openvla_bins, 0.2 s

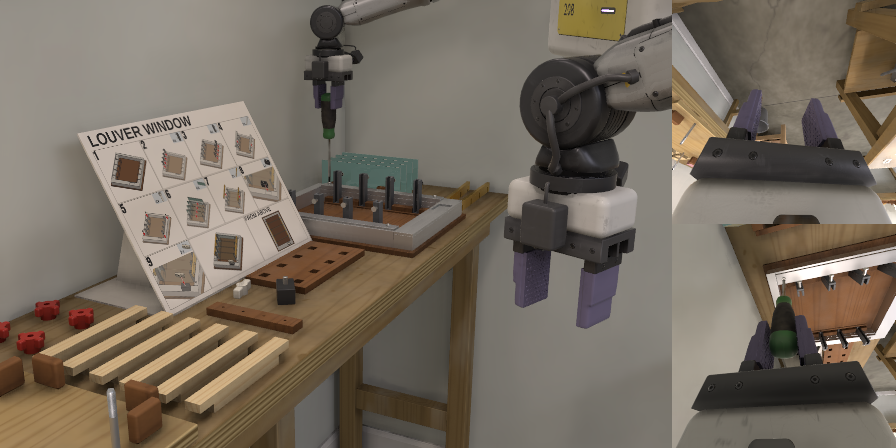R -16 -269 1701, 0 96 28, 88 13 -45, 29. L 199 66 673, 0 96 28, 66 21 -73, 52. Base. Camera 453, 0 -96 -28

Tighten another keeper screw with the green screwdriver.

129 128 128 129 129 130 1 128 128 128 128 128 128 140 128 128 128
